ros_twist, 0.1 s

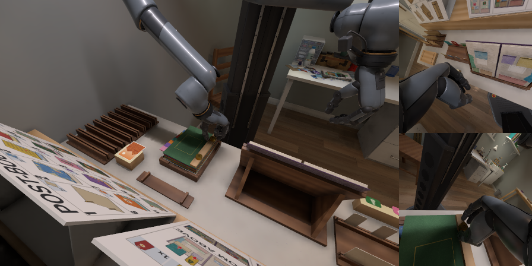R 176 -207 81, 1 0 -100, -29 96 0, 28, tips 17 24 123, 25 68 125, 6 69 125, -13 41 63. L 308 85 271, -44 -8 -90, -83 -34 44, 10, tips 17 -33 124, 25 -60 124, 6 -61 125, -14 -61 121. Base. Camera 676 -337 513, -76 12 -64, 9 99 8

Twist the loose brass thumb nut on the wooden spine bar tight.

right_twist: {linear: {x: 0.004, y: -0.005, z: 0.003}, angular: {x: -0.01, y: 0.01, z: 2.04}}
right_gripper: {position: 0.029}
right_thumb: {thumb_x: 0.011, thumb_y: 0.020, thumb_z: 0.000}
right_index: {index_x: 0.000, index_y: 0.000, index_z: 0.000}
right_middle: {middle_x: 0.000, middle_y: 0.000, middle_z: 0.000}
right_ring: {ring_x: 0.000, ring_y: 0.000, ring_z: 0.000}
left_twist: {linear: {x: 0.000, y: 0.000, z: 0.000}, angular: {x: 0.00, y: 0.00, z: 0.00}}
left_gripper: {position: 0.011}
left_thumb: {thumb_x: 0.000, thumb_y: 0.000, thumb_z: 0.000}
left_index: {index_x: 0.000, index_y: 0.000, index_z: 0.000}
left_middle: {middle_x: 0.000, middle_y: 0.000, middle_z: 0.000}
left_ring: {ring_x: 0.000, ring_y: 0.000, ring_z: 0.000}
cmd_vel: {linear: {x: 0.000, y: 0.000}, angular: {z: 0.00}}
